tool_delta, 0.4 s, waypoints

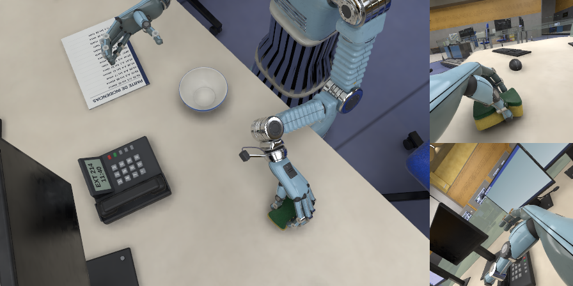R -246 890 593, 34 1 -94, -94 1 -34, 108, tips 16 23 126, 25 155 127, 7 155 127, -11 156 122, -28 156 103. L 147 1141 206, -29 85 -45, -69 14 71, 48, tips 17 -56 128, 25 -120 128, 6 -121 127, -11 -118 122, -27 -119 106. Camera 1168, -4 94 34, 100 4 0

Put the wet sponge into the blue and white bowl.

R501500501500500500500 L503505503499500500485t499497500i500501500m500500500r500501500l499500500
